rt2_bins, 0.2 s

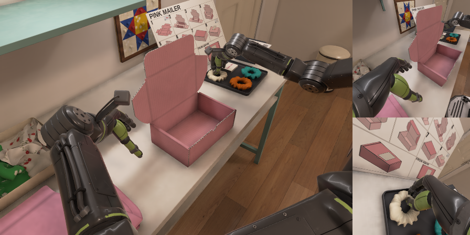R 666 -363 22, 11 -8 -99, 81 -57 14, 7, tips 15 37 124, 21 60 125, 4 59 125, -13 55 122, -27 56 109. L 512 250 149, -26 -46 -85, -86 51 -1, 85, tips 15 3 125, 21 -97 126, 4 -96 126, -13 -97 121, -27 -98 106. Base. Camera 135 528 596, 50 -58 -64, -76 -65 0

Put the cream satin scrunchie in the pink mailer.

0 128 128 128 128 128 128 255 128 128 128 128 128 128 128 128 128 128 128 128 128 128 128 132 129 127 117 132 153 16 128 129 128 128 127 128 128 126 128 128 126 128 128 127 128 128 128 128
